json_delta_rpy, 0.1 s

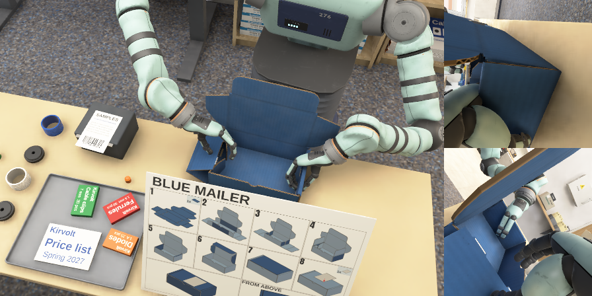R 592 -111 864, 23 33 -91, -8 94 33, 48, tips 18 16 104, 17 77 106, 4 77 105. L 574 102 797, 52 3 -85, -9 100 -2, 4, tips 9 -34 103, 17 -50 103, 4 -51 103. Base. Camera 1100 68 1717, -52 -17 -84, -34 94 2

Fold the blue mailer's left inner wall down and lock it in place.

{"right": {"position": {"x": 0.2, "y": -2.5, "z": 5.6}, "rotation": {"roll": 0.4, "pitch": 0.0, "yaw": -0.1}, "grip": 0.75, "thumb": {"thumb_x": 0.4, "thumb_y": -5.9, "thumb_z": 0.1}, "index": {"index_x": 0.0, "index_y": 1.3, "index_z": -0.8}, "middle": {"middle_x": 0.0, "middle_y": 2.0, "middle_z": 0.1}}, "left": {"grip": 0.00}}
